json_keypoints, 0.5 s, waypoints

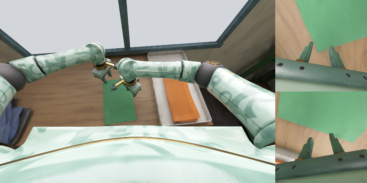R 371 35 855, -1 0 -100, 73 69 -1, 45. L 465 185 854, 0 0 -100, -91 41 0, 44. Base. Head 0 64. Camera 117 0 1385, 44 0 -90, 0 -100 0
{"right": {"points": [371.7, 35.5, 974.8, 347.4, 13.1, 855.0, 394.6, 57.5, 854.6]}, "left": {"points": [464.8, 184.9, 973.6, 435.7, 198.2, 853.5, 494.4, 171.7, 853.6]}, "base": [0.0, 0.0, 0.000], "head": [-0.001, 1.118]}

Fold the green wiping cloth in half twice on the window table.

{"right": {"points": [494.8, 71.6, 945.5, 462.6, 68.0, 825.5, 526.5, 78.6, 825.5]}, "left": {"points": [473.8, 216.1, 943.2, 442.2, 209.8, 823.2, 505.9, 219.7, 823.2]}, "base": [0.0, -0.1, 0.000]}
